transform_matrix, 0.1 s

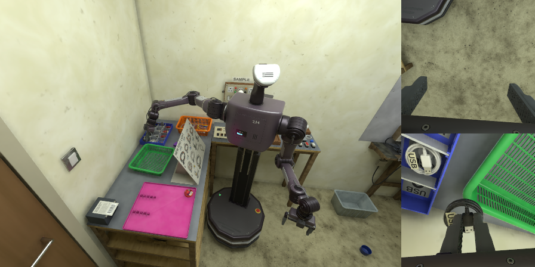R 151 -769 922, 30 -25 -92, 65 76 1, 14. L 323 368 841, 0 0 -100, 0 100 0, 110. Base. Camera 991 143 1818, -72 -37 -59, -46 89 0
right matrix: -0.694 0.652 0.304 0.151 0.603 0.758 -0.249 -0.769 -0.393 0.011 -0.920 0.922; gripper: 0.014
left matrix: -1.000 0.000 -0.002 0.323 0.000 1.000 0.000 0.368 0.002 0.000 -1.000 0.841; gripper: 0.110
base: 0.000 0.000 0.000

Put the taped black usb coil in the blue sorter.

right matrix: -0.616 0.738 0.276 0.116 0.677 0.675 -0.295 -0.817 -0.404 0.005 -0.915 0.914; gripper: 0.000
